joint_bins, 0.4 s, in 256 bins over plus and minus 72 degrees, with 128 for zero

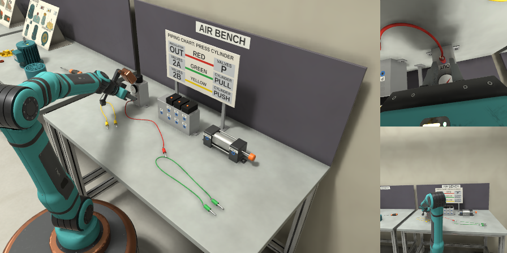R joints -45 -15 130 -51 32 69, 515 325 63, 73 15 -67, -21 98 0, 29. Camera -26 -980 893, 46 66 -59, 83 -56 1

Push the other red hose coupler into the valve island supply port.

128 125 126 128 161 154 66
